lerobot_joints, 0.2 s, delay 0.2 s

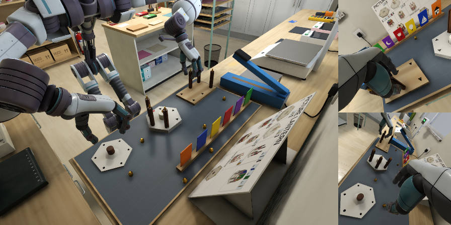R joints 93 57 -52 89 105 -83 -52, 742 -326 214, 0 0 -100, 17 99 0, 62, tips 21 17 153, 30 99 155, 5 99 155. L joints 124 66 -110 135 44 -69 81, 597 225 118, 0 0 -100, -100 -1 0, 31, tips 21 -33 153, 30 -84 154, 6 -84 154. Torso joints 425. Base. Camera 1161 -437 610, -57 49 -66, 70 71 -7
{"right_j1.pos": 92.9, "right_j2.pos": 56.7, "right_j3.pos": -51.6, "right_j4.pos": 88.8, "right_j5.pos": 105.1, "right_j6.pos": -83.4, "right_j7.pos": -52.2, "right_grip.pos": 52, "right_thumb_x.pos": 21.1, "right_thumb_y.pos": 16.8, "right_thumb_z.pos": 153.2, "right_index_x.pos": 29.9, "right_index_y.pos": 99.0, "right_index_z.pos": 154.6, "right_middle_x.pos": 5.5, "right_middle_y.pos": 98.8, "right_middle_z.pos": 154.5, "left_j1.pos": 124.3, "left_j2.pos": 66.4, "left_j3.pos": -110.1, "left_j4.pos": 135.4, "left_j5.pos": 44.0, "left_j6.pos": -68.5, "left_j7.pos": 81.3, "left_grip.pos": 26, "left_thumb_x.pos": 21.5, "left_thumb_y.pos": -32.7, "left_thumb_z.pos": 153.1, "left_index_x.pos": 29.8, "left_index_y.pos": -84.4, "left_index_z.pos": 154.2, "left_middle_x.pos": 6.2, "left_middle_y.pos": -83.7, "left_middle_z.pos": 154.1, "t1.pos": 425.0, "forward.pos": 0.0, "left.pos": 0.0, "turn_left.pos": 0.0}

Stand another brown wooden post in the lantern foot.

{"right_j1.pos": 92.9, "right_j2.pos": 56.7, "right_j3.pos": -51.6, "right_j4.pos": 88.8, "right_j5.pos": 105.1, "right_j6.pos": -83.4, "right_j7.pos": -52.2, "right_grip.pos": 52, "right_thumb_x.pos": 21.1, "right_thumb_y.pos": 16.5, "right_thumb_z.pos": 153.2, "right_index_x.pos": 29.9, "right_index_y.pos": 98.4, "right_index_z.pos": 154.6, "right_middle_x.pos": 5.5, "right_middle_y.pos": 98.8, "right_middle_z.pos": 154.5, "left_j1.pos": 124.3, "left_j2.pos": 66.5, "left_j3.pos": -110.1, "left_j4.pos": 135.4, "left_j5.pos": 44.0, "left_j6.pos": -68.5, "left_j7.pos": 81.3, "left_grip.pos": 16, "left_thumb_x.pos": 21.5, "left_thumb_y.pos": -38.3, "left_thumb_z.pos": 153.1, "left_index_x.pos": 29.8, "left_index_y.pos": -77.7, "left_index_z.pos": 154.2, "left_middle_x.pos": 6.2, "left_middle_y.pos": -77.1, "left_middle_z.pos": 154.1, "t1.pos": 425.0, "forward.pos": -0.1, "left.pos": -0.1, "turn_left.pos": 0.0}
